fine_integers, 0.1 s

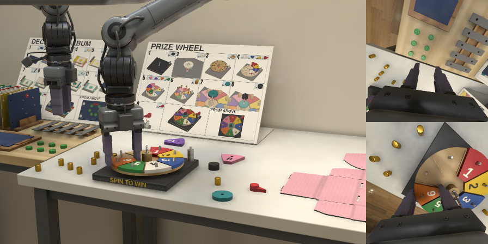R 229 43 45, 0 0 -100, 70 -71 0, 58. L 379 321 109, 0 0 -100, 99 17 0, 38. Base. Camera -765 -542 421, 89 39 -24, 40 -92 -1
22884,4304,4478,29036,11929,21,5771,37928,32142,10885,20232,24028,14,3839,0,0,0

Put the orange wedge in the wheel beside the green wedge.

22891,4318,4492,29043,11921,28,7180,37936,32145,10894,20263,24011,46,3839,-9,5,0
